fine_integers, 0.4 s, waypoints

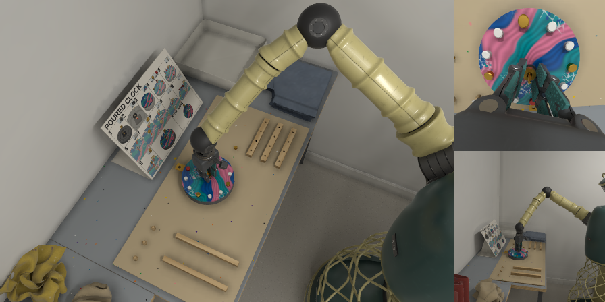R 776 -277 73, 0 0 -100, 64 77 0, 21. Base. Camera 616 369 1336, 7 -51 -86, -99 -11 -1
77616,-27662,7320,10735,29502,34,2081,0,0,0

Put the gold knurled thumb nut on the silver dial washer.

77537,-27726,7089,23106,21255,-70,0,-6,2,-1
